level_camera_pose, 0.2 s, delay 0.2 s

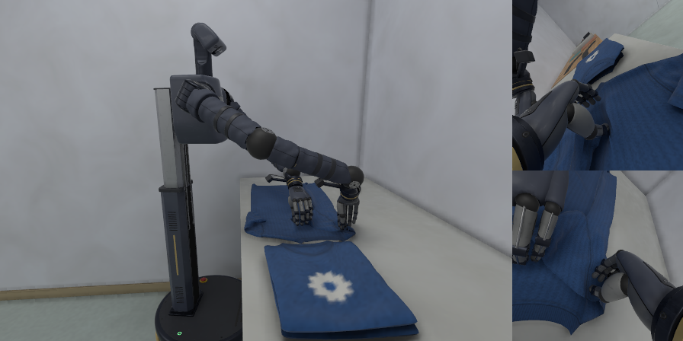R 309 427 911, -3 99 -10, 25 11 96, 14, tips 15 33 125, 21 61 125, 4 61 125, -13 62 122, -28 64 109. L 147 421 940, 3 95 -31, -9 31 95, 51, tips 14 -13 124, 21 -79 125, 4 -79 125, -13 -80 122, -27 -81 109. Base. Camera 447, 0 23 97, 100 2 0
R577607478497599490525511596014t500500500i500500500m500500500r500500500l500500500 L537605485503595469491531595051t500500500i500500500m500500500r500500500l500500500 B500500500

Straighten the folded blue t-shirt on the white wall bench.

R577607478497599490525511596015i500501501m499501501r500501500l500499500 L533606486503595469491531595053t503502500
